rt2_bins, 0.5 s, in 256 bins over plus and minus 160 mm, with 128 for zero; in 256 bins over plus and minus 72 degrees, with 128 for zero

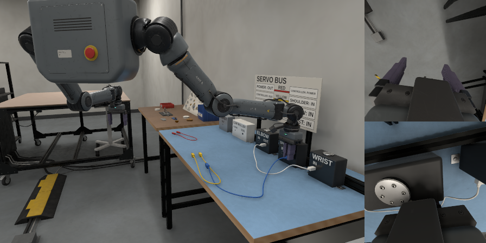R 319 -749 850, 0 1 -100, -86 -51 0, 15. L 610 241 901, 0 0 -100, 0 -100 0, 94. Base. Camera -800 -500 1263, 95 21 -23, 21 -98 -1

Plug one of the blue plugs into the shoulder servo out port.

0 126 132 127 128 128 128 182 128 128 128 128 128 128 0 128 128 128
